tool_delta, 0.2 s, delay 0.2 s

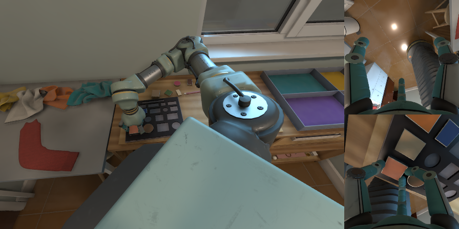R -159 556 305, -3 100 0, 99 3 14, 36, tips 0 -48 147, 12 9 145, -12 9 145. L -627 256 -236, 1 100 0, -13 0 99, 142, tips 0 82 147, 71 -41 147, -71 -41 147. Base. Head -53 55. Camera 598, 0 82 57, 100 0 0

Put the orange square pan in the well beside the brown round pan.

R500500505500500500484t500512498i501493499m500493498 L500500500 B500500500
